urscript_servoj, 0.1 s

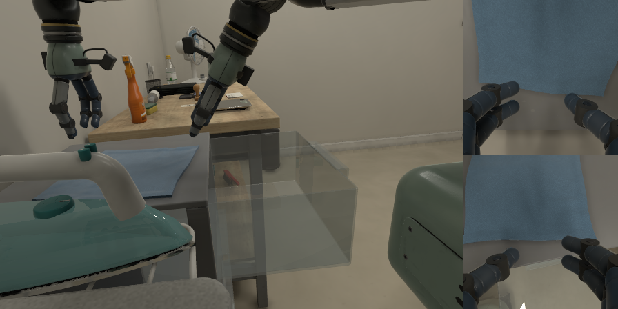R joints -51 93 219 12 -63 55, 492 453 972, 18 51 -84, 98 -15 12, 45, tips 0 -32 145, 12 30 147, -12 30 147. L joints 47 97 259 -2 -92 -52, 521 683 981, 4 9 -100, -100 9 -3, 48, tips 0 34 145, 12 -31 146, -12 -31 147. Torso joints 634. Camera -23 417 1092, 94 -4 -35, -7 -99 -8
servoj([-0.8950, 1.6250, 0.219, 0.2065, -1.0910, 0.9644]) # right
rq_move(163) # right
set_thumb([0.000, -0.032, 0.145]) # right
set_index([0.012, 0.030, 0.147]) # right
set_middle([-0.012, 0.030, 0.147]) # right
servoj([0.8147, 1.6916, 0.259, -0.0341, -1.6040, -0.9058]) # left
rq_move(158) # left
set_thumb([0.000, 0.034, 0.145]) # left
set_index([0.012, -0.031, 0.146]) # left
set_middle([-0.012, -0.031, 0.147]) # left
set_torso([0.634])

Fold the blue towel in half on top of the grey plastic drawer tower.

servoj([-0.9008, 1.6237, 0.222, 0.2040, -1.0863, 0.9705]) # right
rq_move(162) # right
set_index([0.012, 0.031, 0.146]) # right
set_middle([-0.012, 0.031, 0.146]) # right
servoj([0.8228, 1.6936, 0.264, -0.0238, -1.6072, -0.9436]) # left
rq_move(192) # left
set_thumb([0.000, 0.026, 0.144]) # left
set_index([0.012, -0.025, 0.145]) # left
set_middle([-0.012, -0.024, 0.146]) # left
